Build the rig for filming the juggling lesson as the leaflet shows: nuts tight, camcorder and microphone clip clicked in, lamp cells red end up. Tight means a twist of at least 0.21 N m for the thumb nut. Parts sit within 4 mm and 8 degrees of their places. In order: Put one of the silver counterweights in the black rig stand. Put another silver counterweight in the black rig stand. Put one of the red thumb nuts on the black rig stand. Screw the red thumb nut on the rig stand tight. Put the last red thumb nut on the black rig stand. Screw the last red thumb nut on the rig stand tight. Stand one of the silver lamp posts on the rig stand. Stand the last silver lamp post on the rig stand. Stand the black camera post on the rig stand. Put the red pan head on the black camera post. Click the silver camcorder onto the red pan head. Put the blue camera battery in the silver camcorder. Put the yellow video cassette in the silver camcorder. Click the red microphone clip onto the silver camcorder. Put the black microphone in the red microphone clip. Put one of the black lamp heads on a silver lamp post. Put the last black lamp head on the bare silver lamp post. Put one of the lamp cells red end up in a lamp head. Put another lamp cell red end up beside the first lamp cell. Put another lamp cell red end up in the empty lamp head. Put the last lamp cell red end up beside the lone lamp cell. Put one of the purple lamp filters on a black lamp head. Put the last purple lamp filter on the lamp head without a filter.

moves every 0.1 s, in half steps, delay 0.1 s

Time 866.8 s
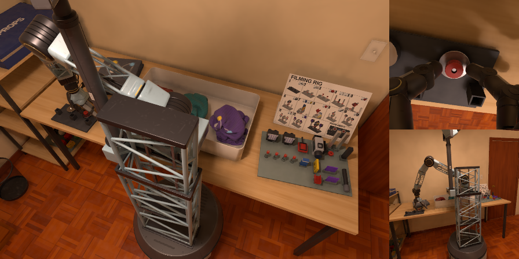C553 R337784501501600502598500479034t500470676i530610668m500528678r470610668e375623441

R501500498498408499500i500510492r500510493
R500498500498404499500i500506495r500506495
R500498500500404500500
R500498500499404502500i500502499r500502498
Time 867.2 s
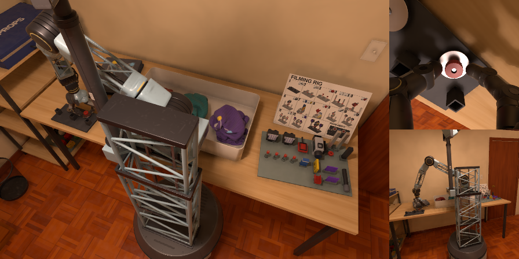C553 R337784501501600501593499538034t500470676i530623658m500528678r470623659e379620449

R502500501497404501500
R503500504498404499500r500504496
R500500500500404500500
R499498497500404500500
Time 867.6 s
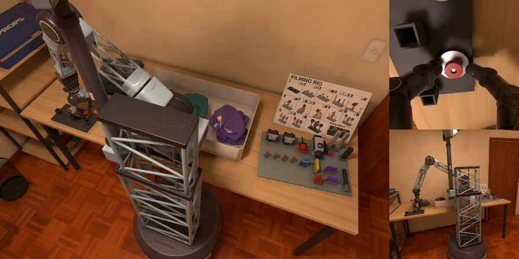C553 R337784502500600501547499589034t500470676i530625657m500528678r470622659e385618459

R500500500498404499500
R502500501498406499500
R502500501497416501500
R501498498499436502500
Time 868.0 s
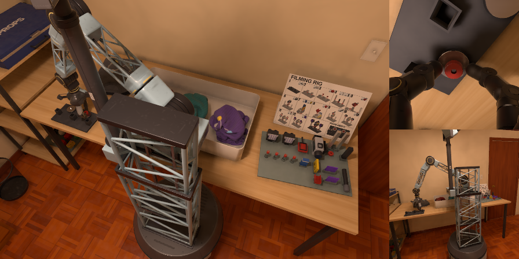C553 R337784501500600500479500598034t500470676i530625657m500528678r470622659e390618468

R500498500500460500500
R499500497500482500500
R500500500
hold
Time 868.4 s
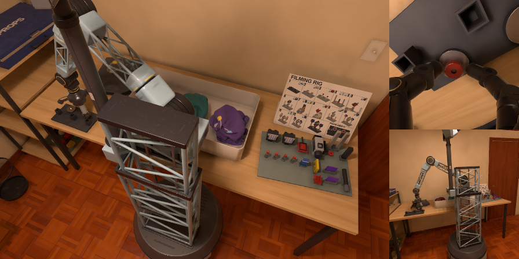C553 R337784501500600500448500585034t500470676i530625657m500528678r470622659e393618472

hold
hold
Rt500503499m500499500r500503497
Rt500506499m500496500
hold
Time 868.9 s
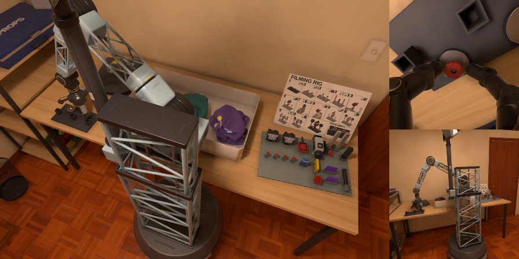C553 R337784501499600500449500586033t500471676i530625657m500527678r470622660e393618472

Rt500505500m500496500r500503497
Rt500501500m500499500
Rt500503499i500499501m500495499r500502498
Rt500505498i500495504m500491497r500499501
Ri500491508r500495504
Rt500506499m500492498r500495504
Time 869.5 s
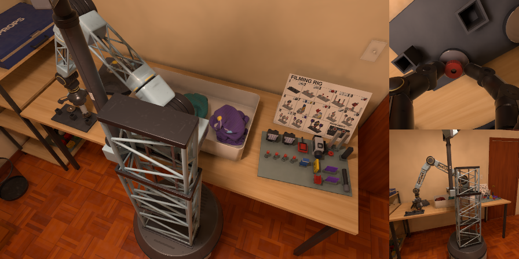C553 R337784501499600500449500586026t500475676i530623659m500524678r470620662e393618472

Rt500506498i500492506m500493498r500494504
R500498500500502500500t500507498i500492505m500492498r500494505
R500498500500518500500i500493505r500492505
R500498500500538500500i500492505r500492505
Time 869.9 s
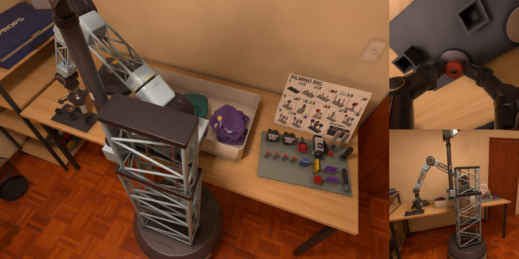C553 R337784501499600500449500586023t500476676i530612667m500522677r470613667e393618472

R501498498500564500500i500492505r500494504
R500498500500584500500r500493504
R500500500500596500500i500495502
R500500500502598501500
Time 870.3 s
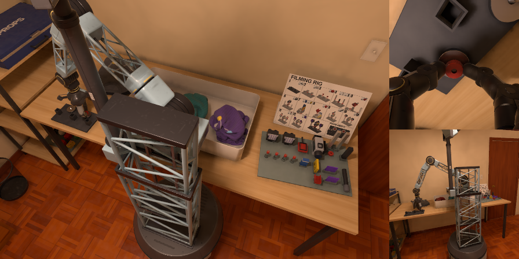C553 R337784501499600500488500599023t500476676i530603673m500522677r470604672e390618467

R501500498502596501500i500496502r500497501
R501498498502596501500i500495502
R501498498500596500500i500495502r500497501
R502498501500596500500r500496501
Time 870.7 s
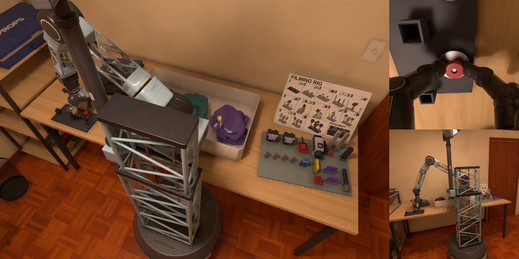C553 R337784501499600501555500584023t500476676i530598675m500522677r470599675e384618458

R502500501500596500500
R500500500501596498500
R500500500501596498500
R500498500502592501500
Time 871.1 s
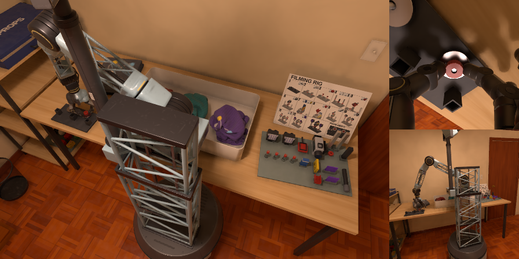C553 R337784501500600501596500529023t500476676i530595676m500522677r470595676e379620448

R500498500502576501500
R500498500500554500500
R500500500500528500500
hold
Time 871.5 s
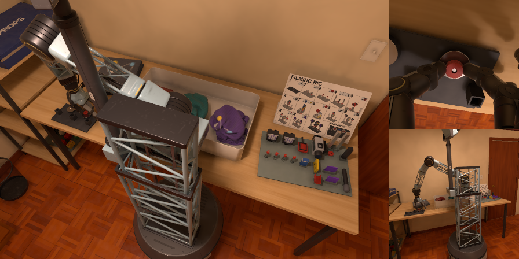C553 R337784501500600501597500474023t500476676i530595676m500522678r470595676e374623441

hold
Rt500504499m500493498
Rt500501499m500498499
Rt500499500m500501500
hold
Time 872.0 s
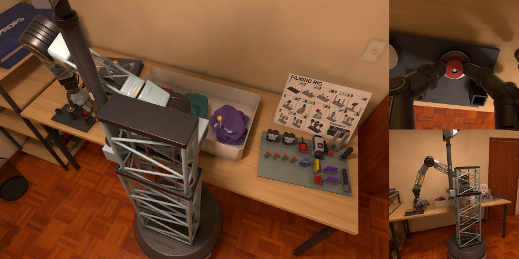C553 R337784501500600501596500471025t500476676i530595676m500523678r470595676e374623440

Rt500499500m500501500
Rt500499500m500501500
Rt500496500i500502499m500503500r500502499
Rt500496500m500504500
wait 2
R502498501500498500500m500501500
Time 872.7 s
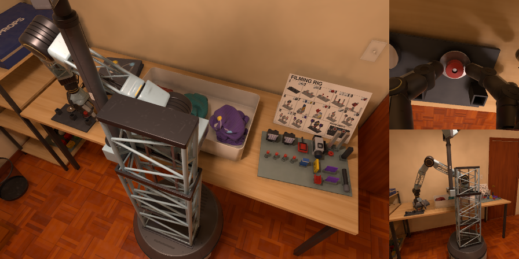C553 R337784501500600501596500471033t500471676i530596675m500527678r470596675e374623440

R502498501500482500500i500504498m500499500r500504498
R500498500500462500500t500499500i500514492m500499500r500513493
R501500498500436500500i500517490r500521488
R501500498500416500500i500516490m500501500r500519488
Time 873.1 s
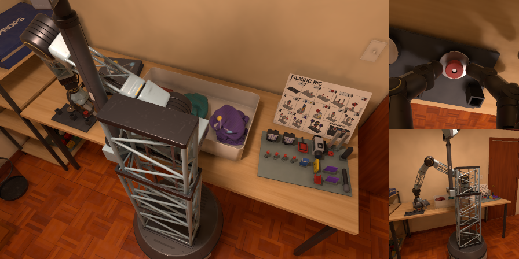C553 R337784502500600501599500483033t500471676i530601673m500528678r470601673e375622442

R500500500500406500500i500512492r500512491
R500498500500404500500i500509493r500508494
R501498498498404499500i500508494r500506496
R503500499498404499500
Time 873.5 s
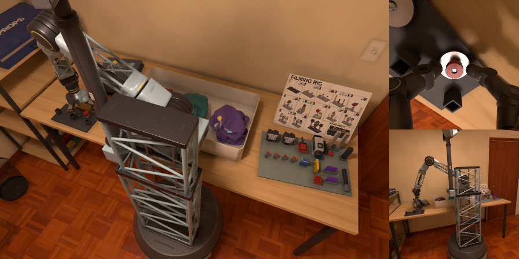C553 R337784501500600502589500546035t500470676i530619661m500528678r470621660e380620450

R503500499500404500500
R503500499500404500500r500501499
R500498500498404499500
R502500501498404499500
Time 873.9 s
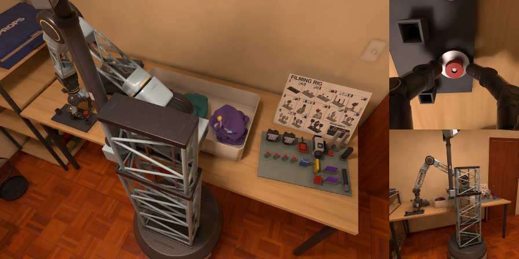C553 R337784501499600501539499592035t500470676i530625657m500528678r470623658e385618459

R502500501497404501500
R500500500499408502500
R499498502500426500500
R500498500500448500500
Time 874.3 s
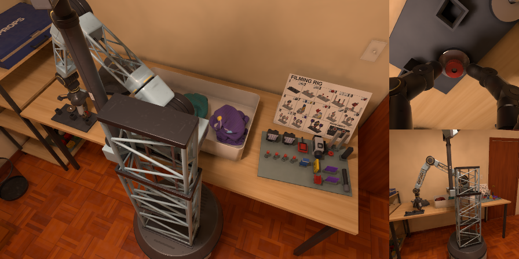C553 R337784501499600500471500596035t500470676i530624657m500528678r470623658e391618469

R501498498498472499500
hold
R500500500
hold
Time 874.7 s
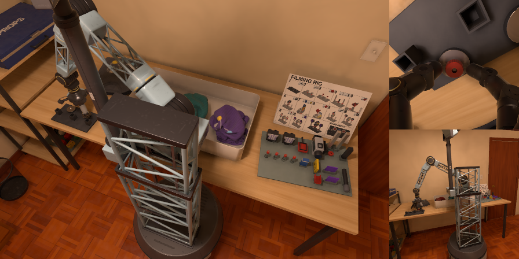C553 R337784501500600499448500585035t500470676i530624657m500528678r470623658e393618472

Rt500501500m500499500
Rt500505500m500496500
hold
Rt500505500m500496500
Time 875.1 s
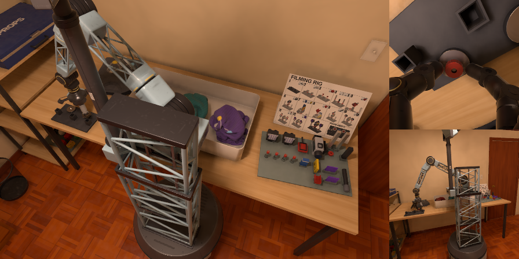C553 R337784501500600499449500586031t500472676i530624657m500526678r470623658e393618472

Rt500505500m500496500
Rt500499500m500496500
R500500500502502501500t500501500m500499500
R500500500502518501500t500504498i500499501m500495498r500500499
R500500500500538500500t500508498i500495505m500492497r500496504
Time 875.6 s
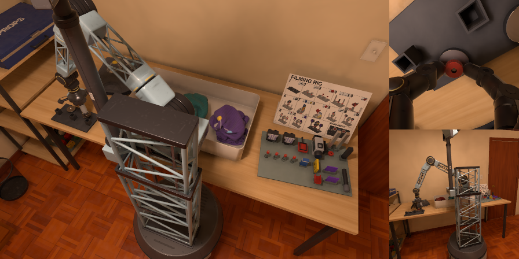C553 R337784501500600500449500586026t500474676i530624657m500523678r470623658e393618472

R500500500500564500500i500491508m500491497r500492506
R500500500500584500500i500492507r500492506
R498498499502594501500t500507498i500492506r500492506
R500500500502596501500i500492506r500492505
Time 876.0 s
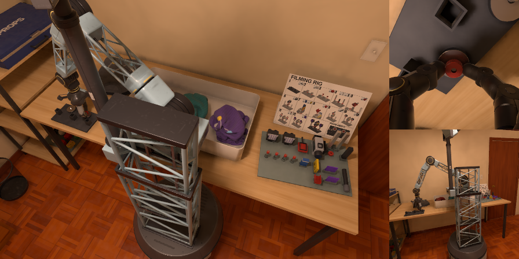C553 R337784501499600500488500599023t500476676i530617664m500522677r470615665e390618467

R500500500502596501500r500492505
R500500500500598500500i500498501r500493504
R500500500500596500500r500492504
R500500500500596500500
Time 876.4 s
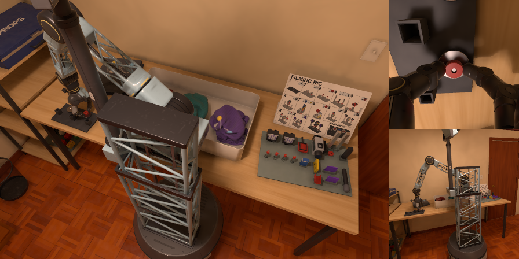C553 R337784501499600501555500584023t500476676i530608670m500522677r470606671e384618458

R500500500502596501500i500496502r500494503
R500500500502596501500i500495503r500494503
R500498500501596498500i500495503
R501498498501592498500i500495502
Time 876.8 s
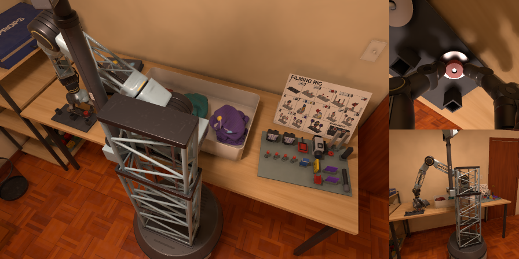C553 R337784501499600501596500529023t500476676i530605672m500522677r470598675e379620448

R501498498500576500500
R501498498502554501500i500497501
R502500501500528500500i500495502
hold
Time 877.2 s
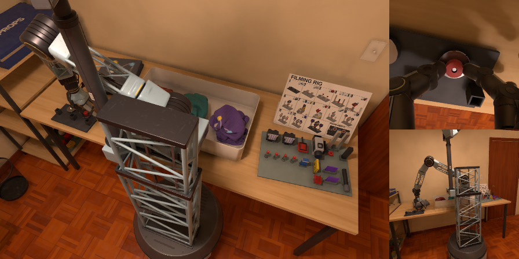C553 R337784501500600501597500474023t500476676i530599674m500522677r470595676e374623441

hold
hold
Rt500503499m500496499
Rt500501500i500501500m500499500
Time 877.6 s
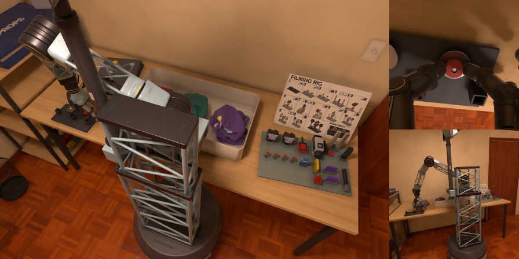C553 R337784501501600501596500471023t500476676i530595676m500522677r470595676e374623440

Rt500499500m500501500
hold
Rt500499500m500501500
Rt500499500m500501500
Rt500496500m500504500
Rt500496500
Ri500506497m500502500r500507497
Ri500516491m500501500r500517491
